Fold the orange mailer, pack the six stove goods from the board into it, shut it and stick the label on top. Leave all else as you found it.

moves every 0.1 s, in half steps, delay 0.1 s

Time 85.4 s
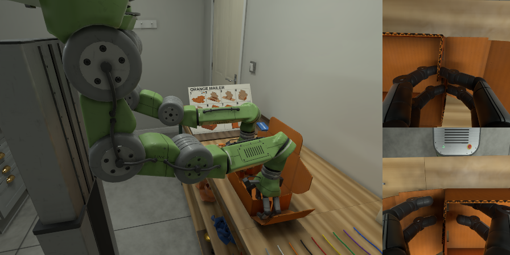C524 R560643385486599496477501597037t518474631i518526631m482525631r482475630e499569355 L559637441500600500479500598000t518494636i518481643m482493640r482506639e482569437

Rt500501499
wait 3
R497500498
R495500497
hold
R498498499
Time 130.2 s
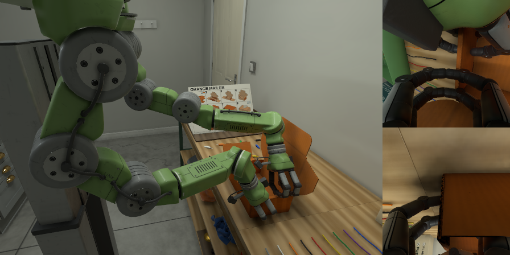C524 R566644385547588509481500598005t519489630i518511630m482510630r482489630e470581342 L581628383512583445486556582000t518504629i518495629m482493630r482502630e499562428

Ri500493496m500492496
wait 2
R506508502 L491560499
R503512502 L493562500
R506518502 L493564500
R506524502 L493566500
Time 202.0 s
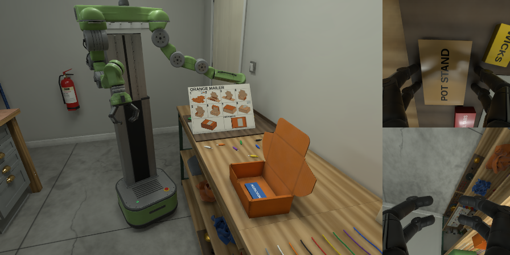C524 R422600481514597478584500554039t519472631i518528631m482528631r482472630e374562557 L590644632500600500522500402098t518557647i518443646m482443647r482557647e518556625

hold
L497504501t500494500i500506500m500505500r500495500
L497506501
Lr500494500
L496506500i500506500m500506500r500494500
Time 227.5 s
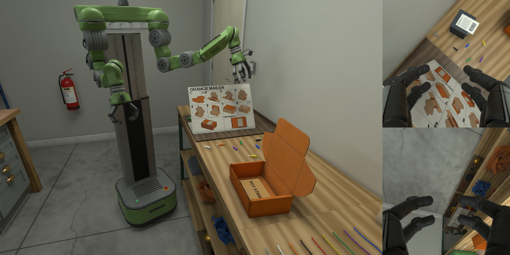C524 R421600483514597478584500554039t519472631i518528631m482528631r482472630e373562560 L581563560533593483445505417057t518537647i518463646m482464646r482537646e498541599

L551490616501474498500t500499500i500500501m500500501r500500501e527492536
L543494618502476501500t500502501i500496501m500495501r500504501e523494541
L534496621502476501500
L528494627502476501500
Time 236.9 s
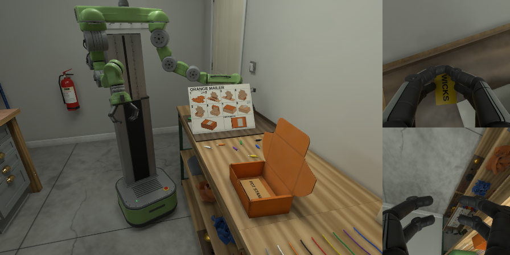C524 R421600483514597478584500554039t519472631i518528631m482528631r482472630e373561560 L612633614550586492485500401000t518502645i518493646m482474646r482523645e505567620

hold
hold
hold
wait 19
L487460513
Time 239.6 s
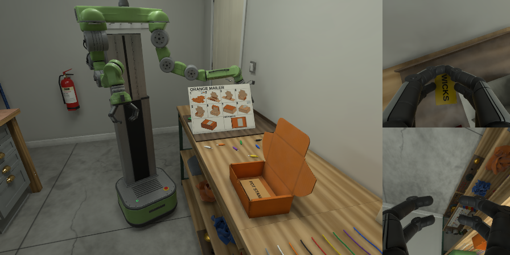C524 R421600483514597478584500554039t519472631i518528631m482528631r482472630e373561560 L608615620549587494486501401000t518502645i518493646m482474646r482523645e501564622

L482382524505498510500
L482378524505500510500e520448506
L479376525506500513500e526446507
L478374524506500513500
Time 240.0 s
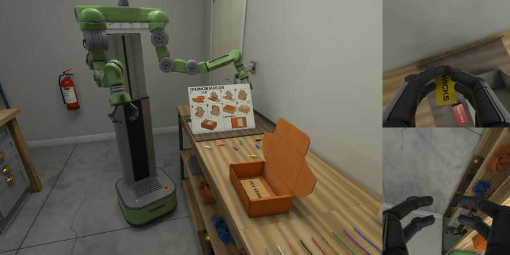C524 R421600483514597478584500554039t519472631i518528631m482528631r482472630e373561560 L605591625543590497486504401000t518502645i518493646m482474646r482523645e504554623

L475374517506500513500
L467384496505504510500
L464398467505508508500
L467428426503514507500
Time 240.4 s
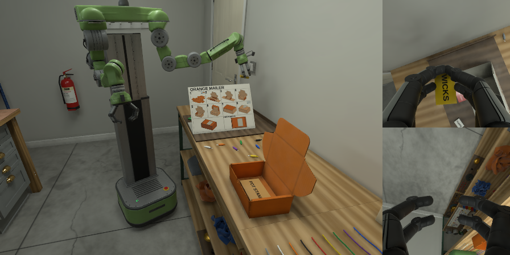C524 R421600483514597478584500554039t519472631i518528631m482528631r482472630e373561560 L599567624537593500483507402000t518502645i518493646m482474646r482523645e506542622

L472454396501518503500
L473476378499522502500
L475488377498522499500
L477496381498522499500
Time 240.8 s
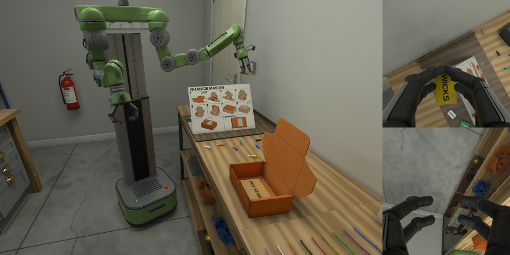C524 R421600483514597478584500554039t519472631i518528631m482528631r482472630e373561560 L594561600536593495469507405000t518502645i518493646m482474646r482523645e504539613

L476500385498522499500
L466498386498524499500e489508457
Re501502498 L456498384498524499500e484512459
L450500385498524499500
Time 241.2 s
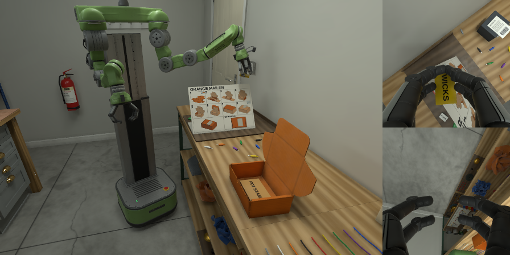C524 R421600483514597478584500554039t519472631i518528631m482528631r482472630e373561560 L587562576536593489454507412000t518502645i518493646m482474646r482523645e501540604

L446502387498526499500
L443504392500528500500
L441504396500528500500
L439506399500528500500
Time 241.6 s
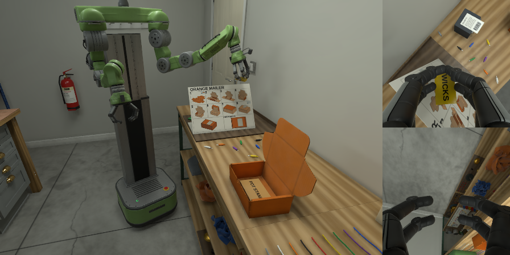C524 R421600483514597478584500554039t519472631i518528631m482528631r482472630e373561560 L576563553533593483438508422000t518502645i518493646m482474646r482523645e496541596

L437508398500528500500
L433508397500528500500
L426512400500528500500
L422512407500528500500
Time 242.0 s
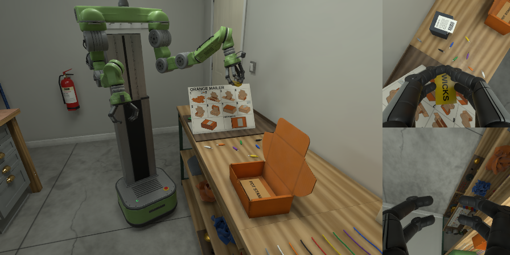C524 R421600483514597478584500554039t519472631i518528631m482528631r482472630e373561560 L562565531530593477424509436000t518502645i518493646m482474646r482523645e490542589

L416512413500528500500
L415510417500528500500
L423510424500526500500
L452506453497516501500
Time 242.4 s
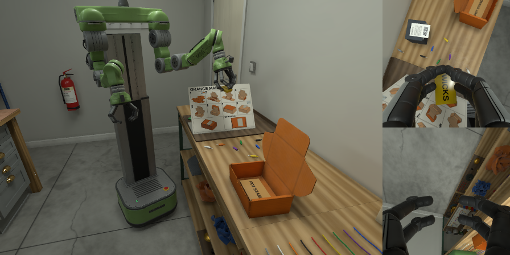C524 R421600483514597478584500554039t519472631i518528631m482528631r482472630e373561560 L545567514525593472413509452000t518502645i518493646m482474646r482523645e484543583

L482502484497506501500
hold
hold
hold
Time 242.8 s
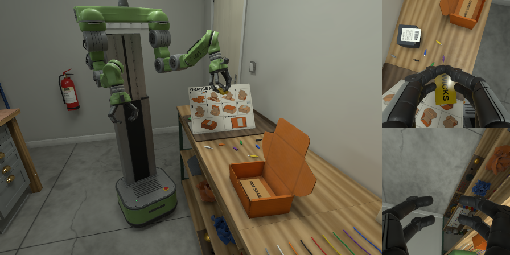C524 R421600483514597478584500554039t519472631i518528631m482528631r482472630e373561560 L543568511524593471411509454000t518502645i518493646m482474646r482523645e483543583

L499498502
hold
hold
hold
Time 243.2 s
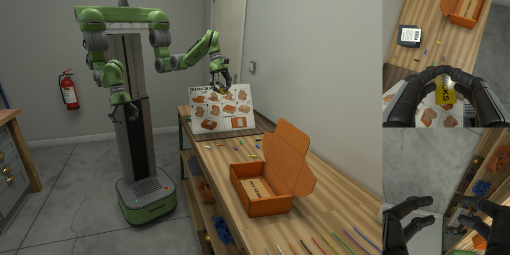C524 R421600483514597478584500554039t519472631i518528631m482528631r482472630e373561560 L543568511524593471411509454000t518502645i518493646m482474646r482523645e483543582

hold
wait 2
B502499500
B507497500
B514495500
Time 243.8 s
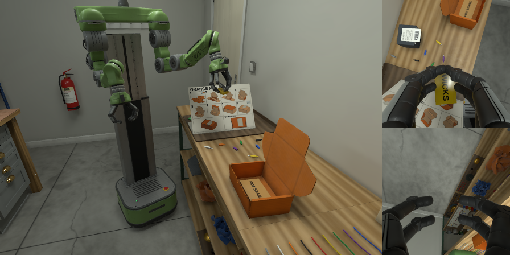C524 R421600483514596478584500554039t519472631i518528631m482528631r482472630e373561559 L543568511524592470411509454000t518502645i518493646m482474646r482523645e483543581

B521493500
B528490501
B534488501
B539486501
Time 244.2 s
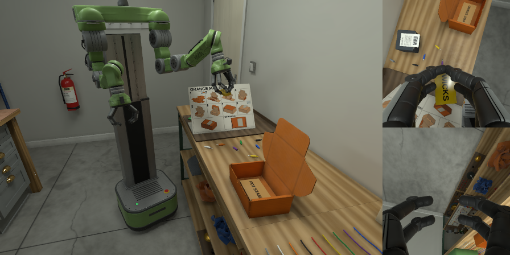C524 R424600471514596478584500554039t519472631i518528631m482528631r482472630e376561547 L546568500524592471412509454000t518502645i518493646m482474646r482523645e486543570

B543484500
B547483501
B551482501
B554480501
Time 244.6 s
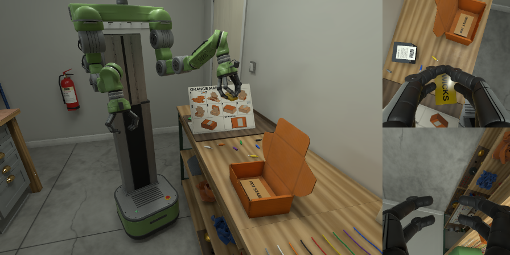C524 R429600451514597478584500554039t519472631i518528631m482528631r482472630e381561527 L551568480524592471412509454000t518502645i518493646m482474646r482523645e491543550

B556479501
B558479501
B559479501
B558479501
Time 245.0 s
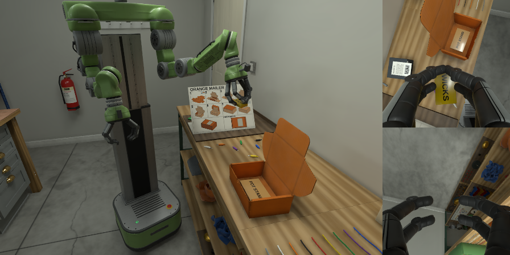C524 R435600426514597478584500554039t519472631i518528631m482528631r482472630e386561502 L557568455524593471412509454000t518502645i518493646m482474646r482523645e496543526

B557479501
B555480501
B553481501
B550482501
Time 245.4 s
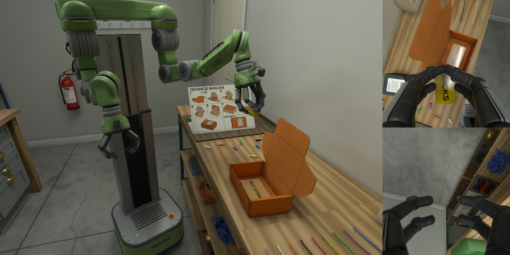C524 R441600402514597478584500555039t519472631i518528631m482528631r482472630e392561479 L562568431524593471412509453000t518502645i518493646m482474646r482523645e502543502

B546483501
B541485501
B536487500
B531489500
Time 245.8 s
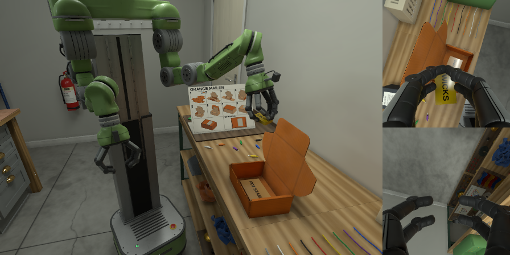C524 R446601383514597478584500555039t519472631i518528631m482528631r482472630e396561460 L567568413524593471412509453000t518502645i518493646m482474646r482523645e506543484

B525491500
B519493501
B512496501
hold
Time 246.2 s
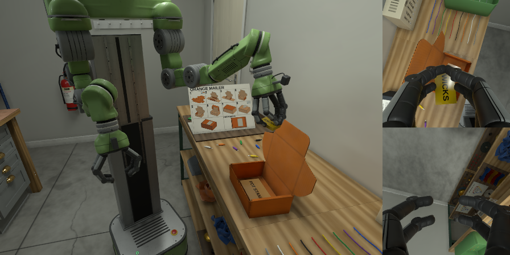C524 R448601375514597478584500555039t519472631i518528631m482528631r482472630e398561452 L569568404525593471412509453000t518502645i518493646m482474646r482523645e508543476

hold
hold
hold
hold
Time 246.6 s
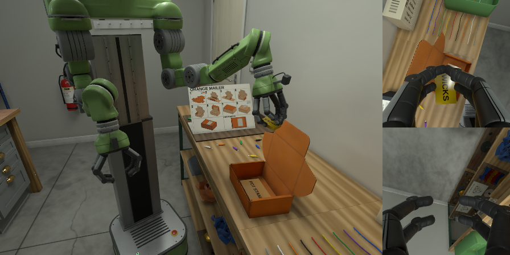C524 R448600376514596478584500555039t519472631i518528631m482528631r482472630e398561452 L569568406525592471412509453000t518502645i518493646m482474646r482523645e509543476

hold
hold
hold
L495504504498502499500
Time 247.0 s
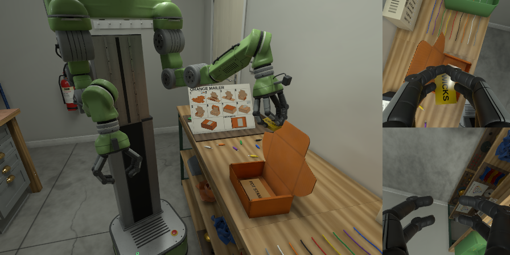C524 R448601375514597478584500555039t519472631i518528631m482528631r482472630e399561451 L569568404524593471412509453000t518502645i518493646m482474646r482523645e509543475

L493544500494512501500
L489590495491522503500
L490616494488528504500
L492620495486528503500
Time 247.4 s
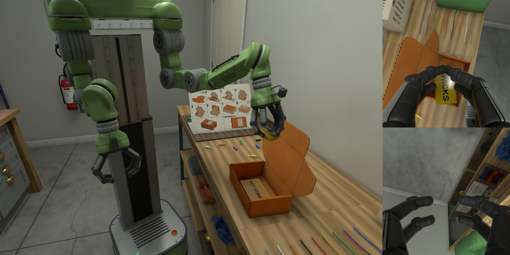C524 R448600375514597478584500555039t519472631i518528631m482528631r482472630e399561451 L568583403518591463407505465000t518502645i518493646m482474646r482523645e507552479

L495618492486528503500
L498612489487526501500
L501604491487526501500
L502592497487524501500
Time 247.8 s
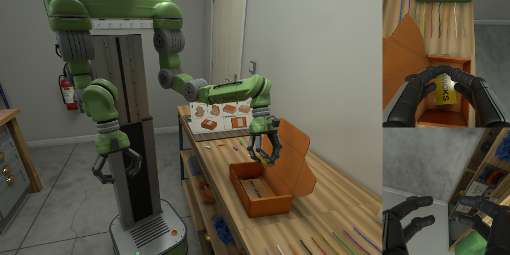C524 R448600375514597478584500555039t519472631i518528631m482528631r482472630e399561451 L567607401508588453401500483000t518502645i518493646m482474646r482523645e507563483

L502556501
L500520500496504500500
hold
hold
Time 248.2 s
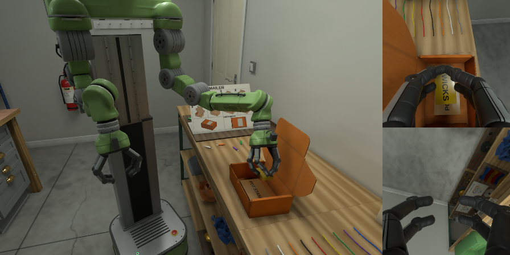C524 R448600375514597478584500555039t519472631i518528631m482528631r482472630e399561451 L568615400505586450401499489000t518502645i518493646m482474646r482523645e508566484

hold
hold
hold
hold
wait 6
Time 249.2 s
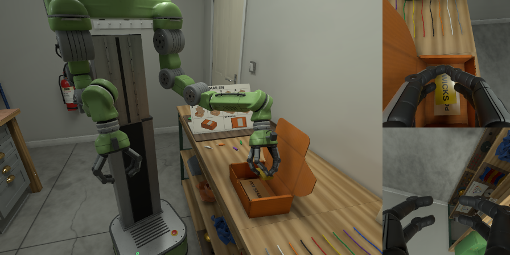C524 R448600375514597478584500555039t519472631i518528631m482528631r482472630e399561451 L568615400505586450401499489000t518502645i518493646m482474646r482523645e508566484

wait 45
L498536499500502500500
L499574494
L500592496
L503586499
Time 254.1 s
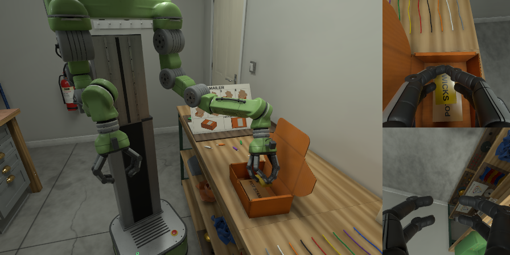C524 R448600375514597478584500555039t519472631i518528631m482528631r482472630e399561451 L568627399504586450400499490000t518502645i518493646m482474646r482523645e509568483

L501570503
L497552501
L496532502
L496518502
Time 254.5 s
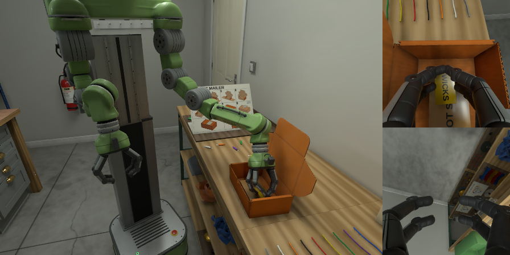C524 R448600375514597478584500555039t519472631i518528631m482528631r482472630e399561451 L568639399504586450400499490000t518502645i518493646m482474646r482523645e509571482

hold
L496504502
hold
hold
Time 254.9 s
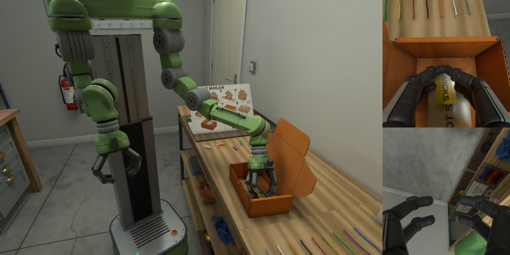C524 R448600375514597478584500555039t519472631i518528631m482528631r482472630e399561451 L568639399505586450400500490000t518502645i518493646m482474645r482523645e509571482

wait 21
L499498502500500500500
hold
hold
hold
Lt500471479i500541467m500545475r500457475
Lt500489491i500522485m500530488r500472488
Lt500518500i500490499m500505499r500498499
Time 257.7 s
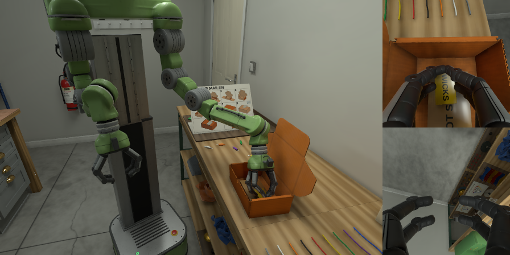C524 R448600375514597478584500555039t519472631i518528631m482528631r482472630e399561451 L568639399505586450400500490000t518503645i518494646m482474646r482523645e509571482

Lt500530501i500472501m500492501r500512501
Lt500528502m500490501r500513501
Lt500519501m500489501r500512501
Li500490500m500490500r500509501
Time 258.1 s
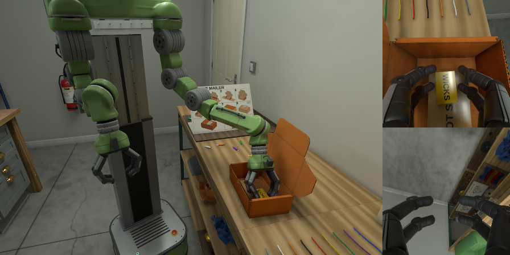C524 R448600375514597478584500555039t519472631i518528631m482528631r482472630e399561451 L568639399505586450400500490048t518532646i518469647m482467646r482534646e509571482

Lm500493500r500506501
L497498501
L496488500m500501500
L496468500m500504500r500502500
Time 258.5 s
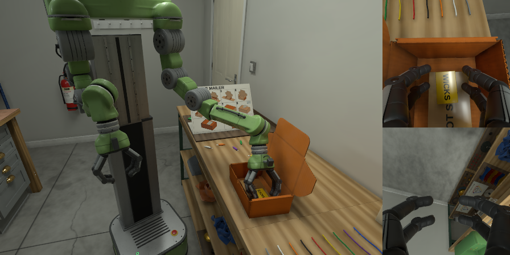C524 R448600375514597478584500555039t519472631i518528631m482528631r482472630e399561451 L568638399505586450400500490054t518535646i518465646m482461646r482539647e509571482

L498438503r500498500
L496416509500498500500r500496499
L495404511502494501500
L498398511504490500500r500497500
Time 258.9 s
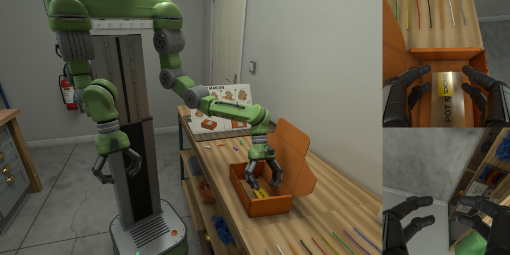C524 R448600375514597478584500555039t519472631i518528631m482528631r482472630e399561451 L567623400506586450401500488055t518535646i518465646m482464646r482536646e507568484

L500392512507484500500
L499388513509476501500
L499384513512472500500
L500380512512470500500
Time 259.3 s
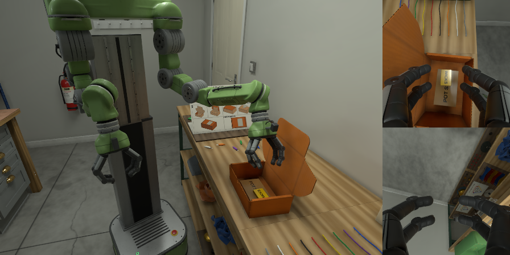C524 R448600375514597478584500555039t519472631i518528631m482528631r482472630e399561451 L568601403513589456404501473055t518535646i518465646m482465646r482535647e505560484

L499378509512470500500
L499378509512470500500
L499378509513470499500
L499396509510476499500
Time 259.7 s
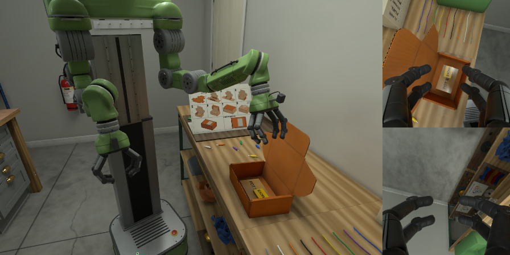C524 R448600375514597478584500555039t519472631i518528631m482528631r482472630e399561451 L568576405522592467412505453055t518535646i518465646m482465646r482535647e506547479

L498438506506486499500
hold
hold
L501498503
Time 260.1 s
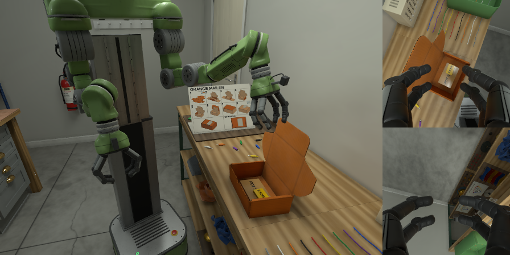C524 R448600375514597478584500555039t519472631i518528631m482528631r482472630e399561451 L568569406525592471415506448055t518535646i518465646m482465646r482535647e507542477

hold
hold
L499500502
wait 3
B497501500
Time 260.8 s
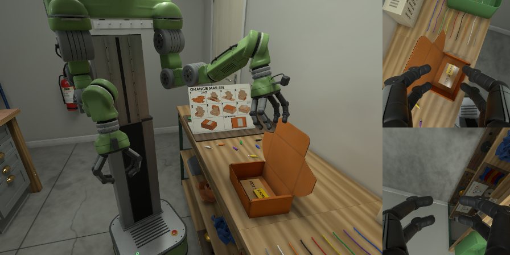C524 R448600375514597478584500555039t519472631i518528631m482528631r482472630e399561451 L568569406525592471415506448055t518535646i518465646m482465646r482535647e507542477

B489504500
L497498505 B480508500
B471511500
B462514501
